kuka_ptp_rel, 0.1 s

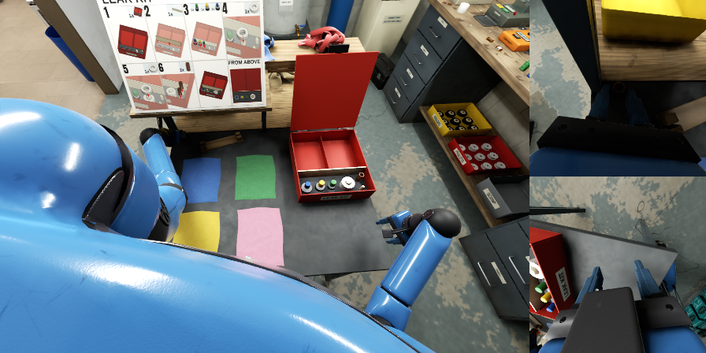R joints 12 2 108 11 -105 31, 464 -257 78, 13 16 -98, -63 -75 -21, 59. L joints 54 26 58 32 -50 131, 524 679 47, 67 23 -71, 33 -95 0, 30. Torso joints 716. Base. Head 26 60. Camera 90 29 825, 45 22 -87, 44 -90 0

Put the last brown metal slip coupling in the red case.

L: PTP_REL {A1 -0.27, A2 0.34, A3 -0.75, A4 -0.15, A5 0.61, A6 0.31}
